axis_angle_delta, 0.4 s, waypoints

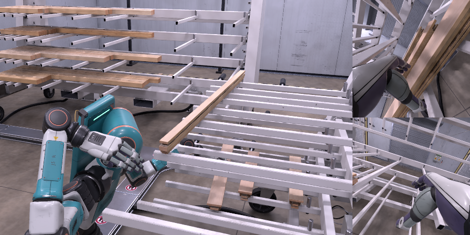R 332 -231 523, 32 38 -87, 95 -13 29, 93, tips 15 -10 122, 21 103 119, 4 105 123, -13 105 119, -28 102 98. L 443 665 58, 33 38 -87, -94 6 -33, 93, tips 15 10 122, 21 -103 119, 4 -105 123, -13 -105 120, -28 -101 98. Camera 745 -1036 1008, -28 89 -36, 95 31 1

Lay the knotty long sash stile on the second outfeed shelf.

right position: 0.0 0.0 0.0; thumb: 0.0 0.0 0.0; index: 0.0 0.0 0.0; middle: 0.0 0.0 0.0; ring: 0.0 0.0 0.0
left position: 2.7 0.3 -2.1; rotation: 0.07 0.91 0.41 2.9; gripper: 9.0; thumb: 0.0 -0.5 0.0; index: 0.0 0.4 0.1; middle: 0.0 0.5 0.0; ring: 0.0 0.5 0.0; little: 0.0 0.3 0.2
